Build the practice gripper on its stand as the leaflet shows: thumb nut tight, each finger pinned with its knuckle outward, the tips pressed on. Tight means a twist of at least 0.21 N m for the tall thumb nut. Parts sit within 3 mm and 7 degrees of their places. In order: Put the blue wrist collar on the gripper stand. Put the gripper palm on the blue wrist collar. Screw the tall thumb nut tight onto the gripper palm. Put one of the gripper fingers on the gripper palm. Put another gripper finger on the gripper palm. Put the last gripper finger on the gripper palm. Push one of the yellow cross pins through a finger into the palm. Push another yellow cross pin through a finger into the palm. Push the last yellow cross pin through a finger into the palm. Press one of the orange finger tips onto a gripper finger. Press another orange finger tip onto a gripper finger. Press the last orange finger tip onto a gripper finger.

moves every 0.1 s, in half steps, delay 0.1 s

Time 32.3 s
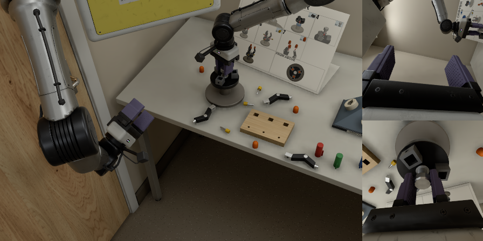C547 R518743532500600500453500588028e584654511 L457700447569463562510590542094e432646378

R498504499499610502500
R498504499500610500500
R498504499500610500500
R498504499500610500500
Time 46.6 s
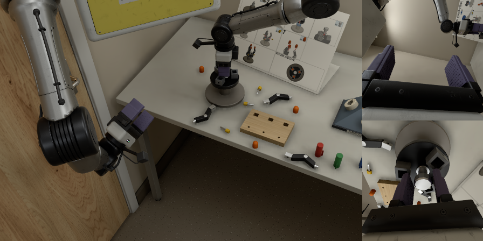C547 R518745532500600501497499600037e583656507 L457700447569463562510590542094e432646378

R500500500498392499500
R500500500500392500500
R500500500500392500500
R500500500500392500500
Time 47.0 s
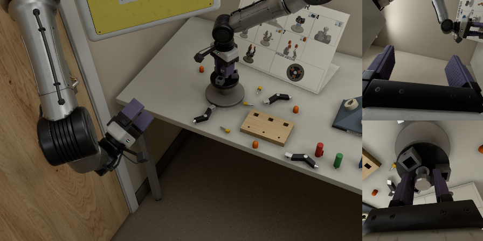C547 R518745532500600500425500566037e583652517 L457700447569463562510590542094e432646378

R500500500500392500500
R500500500500392500500
R500500500500392500500
R500500500500392500500
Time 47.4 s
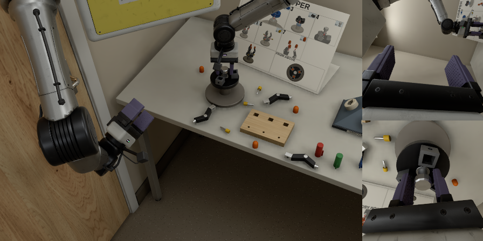C547 R518745532500600500400500502037e582649523 L457700447569463562510590542094e432646378

R500498500498392499500
R500498500498392499500
R499500502499392502500
R500500500499390502500
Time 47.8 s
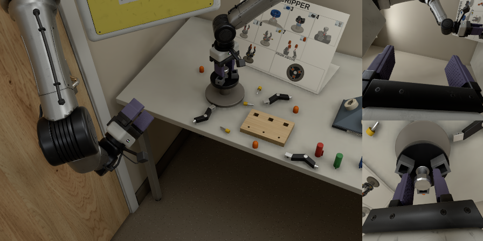C547 R518745532500600500437500422037e579644534 L457700447569463562510590542094e432646378

R500500500500416500500
R500500500500460500500
R500500500500490500500
R500500500
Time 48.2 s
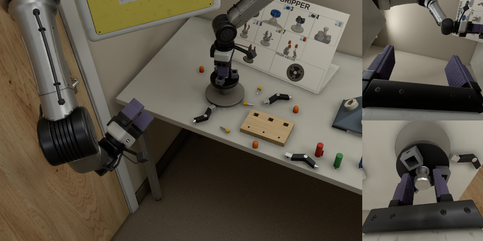C547 R518745532500600500472500404037e578642537 L457700447569463562510590542094e432646378

hold
hold
R500500500500500500480
hold
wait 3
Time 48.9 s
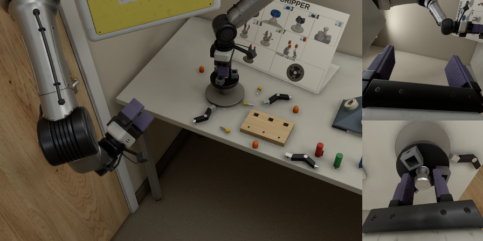C547 R518745532500600500472500404030e578642537 L457700447569463562510590542094e432646378

hold
R500500500500508500500
R500500500500546500500
R500500500500586500500
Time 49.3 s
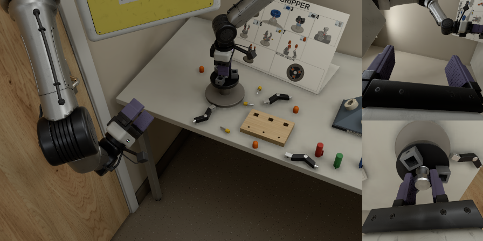C547 R518745532500600500458500409028e578643536 L457700447569463562510590542094e432646378

R500500500500604500500
R500500500500608500500
R500500500500608500500
R500500500500608500500
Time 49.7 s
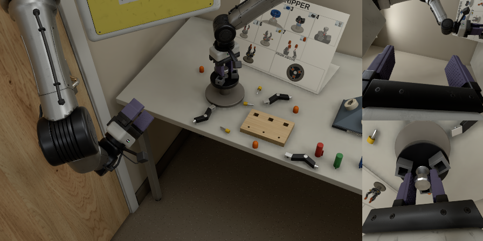C547 R518745532500600500410500457028e581646530 L457700447569463562510590542094e432646378

R500500500500608500500
R500500500500608500500
R500500500500608500500
R500500500500608500500
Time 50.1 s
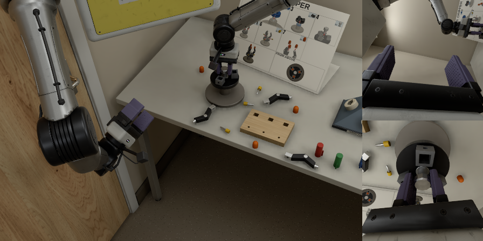C547 R518745532500600500411500545028e583650520 L457700447569463562510590542094e432646378

R500500500500608500500
R500500500500610500500
R500500500500610500500
R500500500500608500500
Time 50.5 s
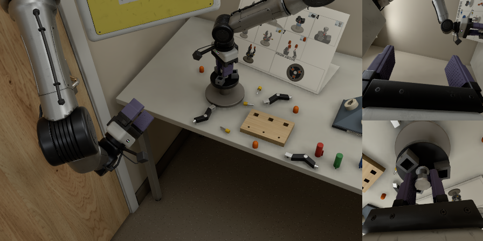C547 R518745532500600500472500596028e583654511 L457700447569463562510590542094e432646378

R500500500500608500500
R500500500500608500500
R500500500500608500500
R500500500500608500500
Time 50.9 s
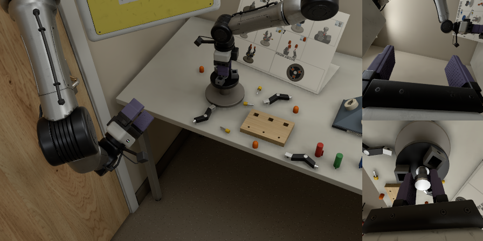C547 R518745532500600500541500591028e583658503 L457700447569463562510590542094e432646378

R500500500500608500500
R500500500500608500500
R500500500500608500500
R500500500500608500500
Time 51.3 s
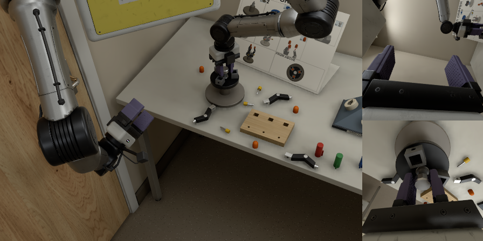C547 R518745532500600500597500523028e577664487 L457700447569463562510590542094e432646378

R500500500500608500500
R500500500500608500500
R500500500500608500500
R500500500500608500500
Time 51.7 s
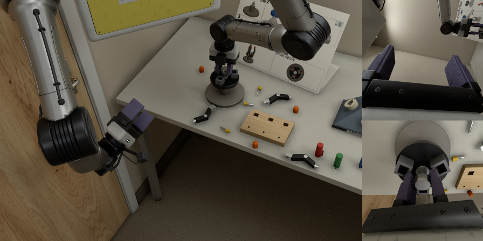C547 R518745532500600500584500445028e565671471 L457700447569463562510590542094e432646378

R500500500500608500500
R500500500500608500500
R500500500500608500500e409518453
R500500500500608500500
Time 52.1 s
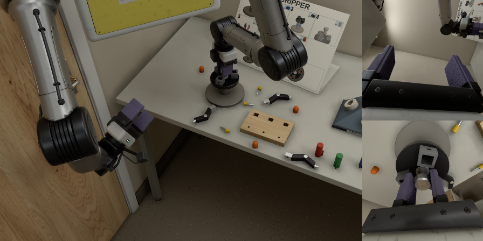C547 R518745532500600500518500402028e547675459 L457700447569463562510590542094e432646378

R500500500500608500500e401510467
R500500500500608500500
R500500500500608500500
R500500500500600500500e404500494
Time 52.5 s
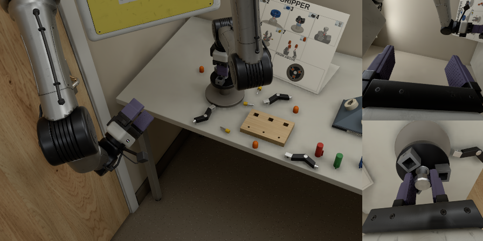C547 R518745532500600500441500420028e524677453 L457700447569463562510590542094e432646378

R500500500500562500500
R500500500500522500500
hold
hold
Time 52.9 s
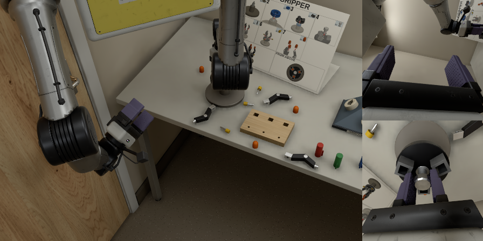C547 R518745532500600500421500439028e517676453 L457700447569463562510590542094e432646378

R500500500500500500510
R500500500500500500509
hold
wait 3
R500500500500474500500
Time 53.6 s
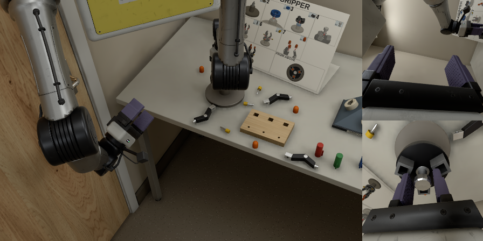C547 R518745532500600500421500439037e517676453 L457700447569463562510590542094e432646378

R499500502500430500500
R502500501500400500500e601500510
R503500500500390500500
R501500498500390500500
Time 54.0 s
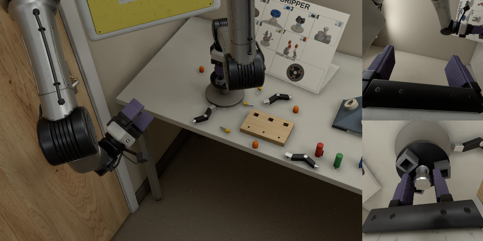C547 R518745532500600500454500411037e529677454 L457700447569463562510590542094e432646378

R498500499499390502500e607488536
R500500500499390502500
R502500501500390500500
R500500500499390502500
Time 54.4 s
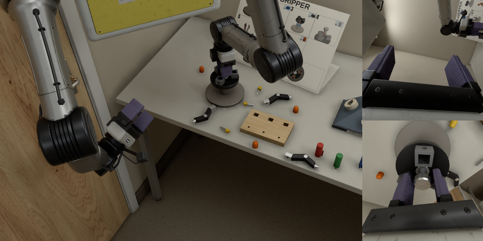C547 R518745532500600500534500406037e551674461 L457700447569463562510590542094e432646378

R498500499499390502500e585474567
R500500500499390502500
R502498501500390500500
R499498502499390502500
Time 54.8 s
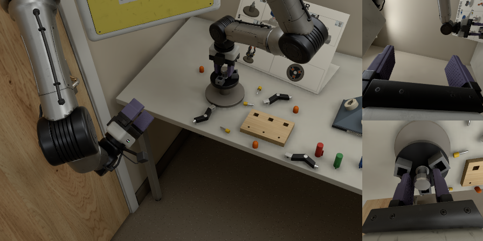C547 R518745532500600500596500472037e572668479 L457700447569463562510590542094e432646378

R499500502499390502500
R499500502500390500500
R500500500500390500500
R500500500499390502500
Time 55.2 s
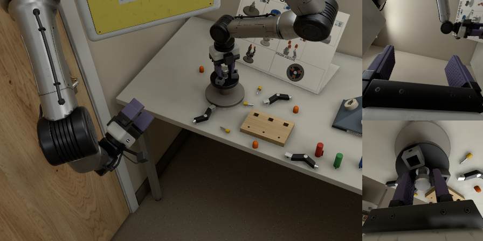C547 R518745532501600500586499552037e580662493 L457700447569463562510590542094e432646378

R502500501499390502500
R500500500500390500500
R500498500500390500500
R500498500500390500500
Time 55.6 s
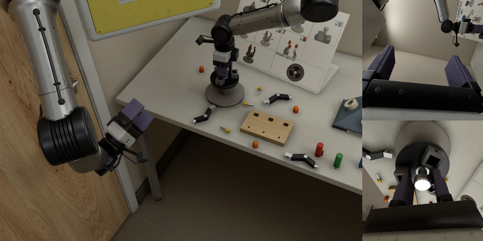C547 R518745532500600500520500598037e583656506 L457700447569463562510590542094e432646378

R500500500500390500500
R497500500499390502500
R499500502500390500500
R502500501500390500500
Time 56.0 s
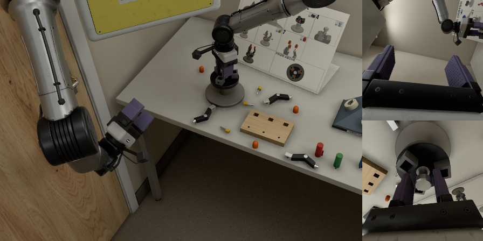C547 R518745532500600500442500581037e583652516 L457700447569463562510590542094e432646378

R501500498500390500500
R500500500500390500500
R500500500500390500500
R500500500500390500500
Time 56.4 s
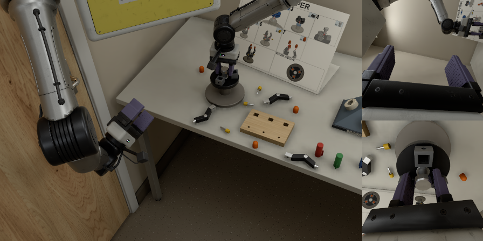C547 R518745532500600500401500512037e582648525 L457700447569463562510590542094e432646378

R500500500500390500500
R499500502500414500500
R500500500498458499500
hold
